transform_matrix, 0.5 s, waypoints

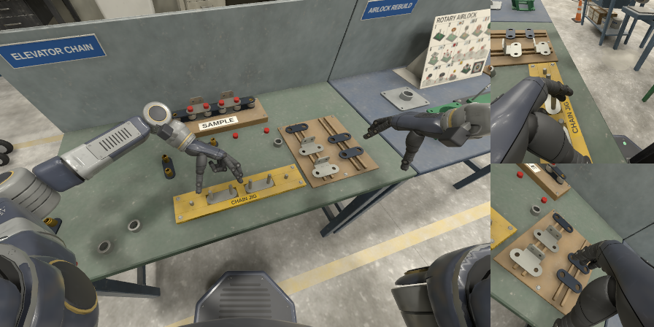R 431 -369 1042, 0 0 -100, 90 43 0, 96, tips 15 -12 123, 21 106 124, 4 106 125, -13 107 122, -28 104 102. L 377 72 956, -65 -21 -73, -30 95 0, 96, tips 15 12 123, 24 -106 124, 6 -106 125, -10 -40 66, -22 -39 60. Base. Head 0 54. Camera 106 -1 1435, 58 0 -81, 0 -100 0
right matrix: -0.431 0.903 0.002 0.431 0.903 0.431 0.000 -0.369 -0.001 0.002 -1.000 1.042; gripper: 0.096; thumb: 0.015 -0.012 0.123; index: 0.021 0.106 0.124; middle: 0.004 0.106 0.125; ring: -0.013 0.107 0.122; little: -0.028 0.104 0.102
left matrix: -0.699 -0.298 -0.650 0.377 -0.215 0.955 -0.206 0.072 0.682 -0.004 -0.731 0.956; gripper: 0.096; thumb: 0.015 0.012 0.123; index: 0.024 -0.106 0.124; middle: 0.006 -0.106 0.125; ring: -0.010 -0.040 0.066; little: -0.022 -0.039 0.060
base: 0.000 0.000 0.000
head: 0.000 0.948

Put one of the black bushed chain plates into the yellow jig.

right matrix: -0.431 0.902 0.002 0.432 0.903 0.431 0.000 -0.369 -0.001 0.002 -1.000 1.042
left matrix: -0.836 -0.501 -0.224 0.521 -0.484 0.865 -0.129 0.124 0.258 0.000 -0.966 0.968; thumb: 0.015 0.010 0.124; index: 0.024 -0.104 0.125; middle: 0.006 -0.104 0.126; little: -0.021 -0.039 0.060
